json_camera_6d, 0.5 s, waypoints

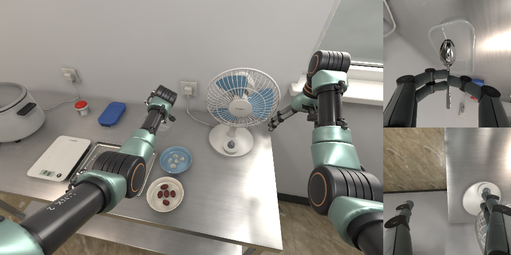R 349 4 671, 0 70 72, -98 -14 13, 126, tips 0 -75 146, 12 74 147, -12 74 147. L -162 -69 902, -29 14 95, -69 65 -31, 0, tips 0 9 129, 12 -5 131, -12 -6 131. Camera 718, 0 -69 -72
{"right": {"position": [0.349, 0.004, 0.671], "rotation": [-0.192, 0.705, -0.682, -0.981, -0.138, 0.134], "gripper": 0.126, "thumb": [0.000, -0.075, 0.146], "index": [0.012, 0.074, 0.147], "middle": [-0.012, 0.074, 0.147]}, "left": {"position": [-0.162, -0.069, 0.902], "rotation": [0.661, 0.745, 0.092, -0.691, 0.652, -0.313], "gripper": 0.000, "thumb": [0.000, 0.009, 0.129], "index": [0.012, -0.005, 0.131], "middle": [-0.012, -0.006, 0.131]}}

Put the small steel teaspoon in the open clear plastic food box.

{"right": {"position": [0.350, 0.003, 0.671], "rotation": [-0.193, 0.705, -0.682, -0.981, -0.138, 0.135], "gripper": 0.126, "thumb": [0.000, -0.075, 0.146], "index": [0.012, 0.074, 0.147], "middle": [-0.012, 0.074, 0.147]}, "left": {"position": [-0.161, -0.062, 0.910], "rotation": [0.662, 0.744, 0.091, -0.691, 0.652, -0.313], "gripper": 0.000, "thumb": [0.000, 0.005, 0.127], "index": [0.012, -0.003, 0.130], "middle": [-0.012, -0.003, 0.130]}}
